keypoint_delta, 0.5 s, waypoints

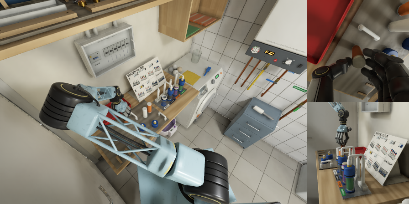R -243 910 581, 9 100 -2, 97 -9 -21, 33, tips 0 -27 175, 30 21 177, 0 30 179, -30 20 177. Camera 1044, 0 78 62, 100 0 0

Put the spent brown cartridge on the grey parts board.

R500500500495501501504500499t500498500i500502500m500502500r500502500
